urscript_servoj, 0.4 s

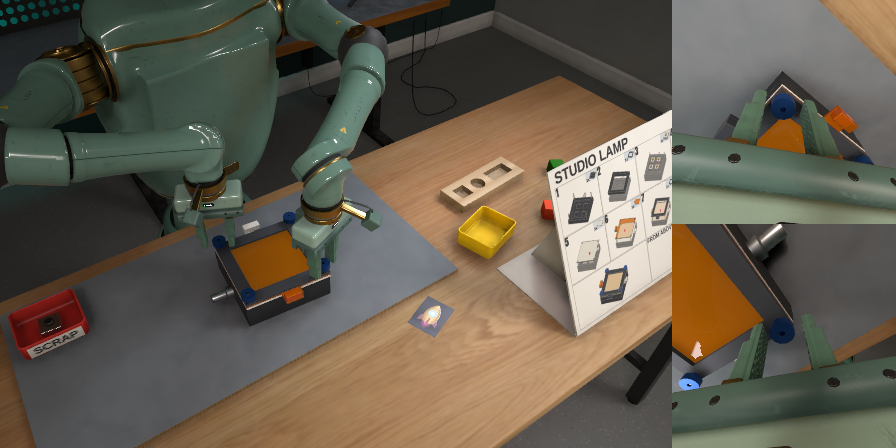R joints 118 42 -113 128 -112 87 -91, 394 -160 88, -1 0 -100, -53 -85 0, 37. L joints 109 -5 -108 57 135 -94 104, 564 -48 87, -1 -1 -100, 28 -96 1, 37. Torso joints 256. Base. Camera 1107 -466 828, -56 46 -69, 64 77 -1
servoj([2.0634, 0.7344, -1.9683, 2.2332, -1.9543, 1.5252, -1.5839]) # right
rq_move(169) # right
servoj([1.8954, -0.0945, -1.8854, 0.9930, 2.3646, -1.6342, 1.8075]) # left
rq_move(169) # left
set_torso([0.256])
set_base([0.000, 0.000, 0.0000])

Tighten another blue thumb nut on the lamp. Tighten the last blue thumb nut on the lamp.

servoj([2.1418, 0.7014, -2.0522, 2.2322, -1.8931, 1.4469, -2.5349]) # right
servoj([1.9927, -0.1363, -2.0759, 0.9905, 2.5236, -1.4990, 2.6864]) # left
